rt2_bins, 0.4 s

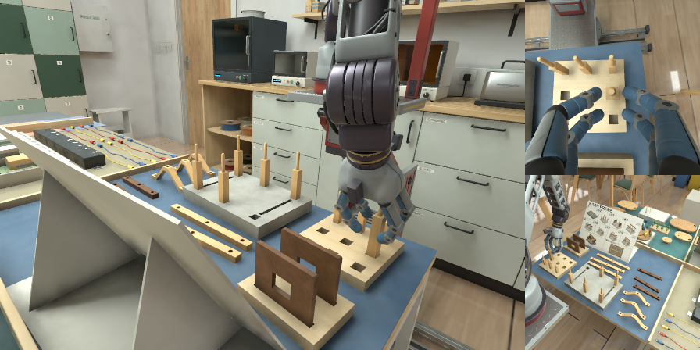R 615 307 92, -44 1 -90, 4 100 0, 28, tips 18 -22 147, 18 22 146, -18 21 146, -18 -21 146. Base. Camera 1093 470 356, -70 -62 -36, -67 74 3

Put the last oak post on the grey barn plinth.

0 128 128 127 128 128 128 211 128 132 128 128 125 128 128 125 128 128 131 128 128 128 128
